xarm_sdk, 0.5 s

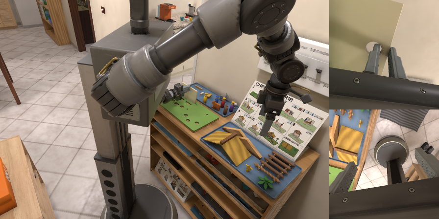R 517 -59 410, 0 0 -100, -11 -99 0, 110. L 187 593 120, 63 78 0, 0 1 100, 17. Base. Camera 295 -686 862, -17 79 -59, 97 24 4
right.set_servo_cartesian([516.7, -59.3, 409.7, -180.0, 0.1, -6.3])
right.set_gripper_position(850)
left.set_servo_cartesian([186.6, 593.5, 120.1, 90.2, 0.2, 141.2])
left.set_gripper_position(130)
base.move(0.0, 0.0, 0.0)

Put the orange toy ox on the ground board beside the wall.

right.set_servo_cartesian([516.7, -59.7, 409.7, -180.0, 0.1, -6.3])
left.set_servo_cartesian([184.2, 590.5, 119.9, 90.3, 0.2, 141.2])
left.set_gripper_position(207)
